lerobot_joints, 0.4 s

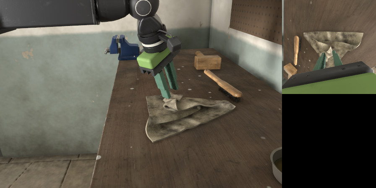R joints -1 184 16 -74 45, 826 75 975, 28 26 -92, -67 -63 -38, 28. Torso joints 712. Camera 737 -536 1227, 1 92 -39, 100 -3 -4
{"j1.pos": -0.6, "j2.pos": 184.0, "j3.pos": 15.8, "j4.pos": -73.7, "j5.pos": 45.0, "grip.pos": 25, "t1.pos": 712.5}

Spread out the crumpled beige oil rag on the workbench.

{"j1.pos": -0.7, "j2.pos": 184.8, "j3.pos": 15.4, "j4.pos": -74.0, "j5.pos": 45.3, "grip.pos": 25, "t1.pos": 722.0}
